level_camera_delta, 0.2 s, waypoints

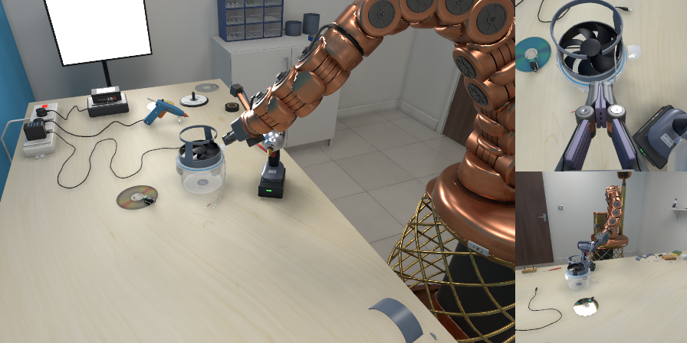R -74 479 881, -52 64 57, 74 0 67, 0. Camera 674, 0 55 83, 100 -1 0

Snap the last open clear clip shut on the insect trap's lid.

R500485530500480500501
